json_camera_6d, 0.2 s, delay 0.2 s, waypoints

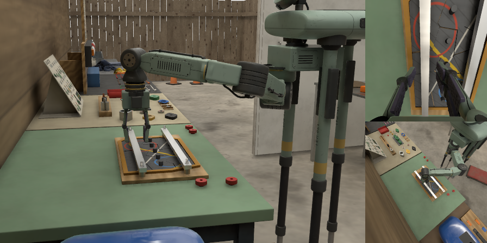R -149 47 1366, 0 98 22, 98 -4 19, 48. Base. Camera 428, 0 -97 -22
{"arm": {"position": [-0.149, 0.047, 1.366], "rotation": [-0.197, -0.218, 0.956, 0.980, -0.040, 0.193], "gripper": 0.048}, "base": [0.000, 0.000, 0.000]}

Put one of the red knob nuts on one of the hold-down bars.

{"arm": {"position": [-0.099, 0.050, 1.306], "rotation": [-0.278, -0.212, 0.937, 0.961, -0.060, 0.271], "gripper": 0.048}, "base": [0.000, 0.000, 0.000]}
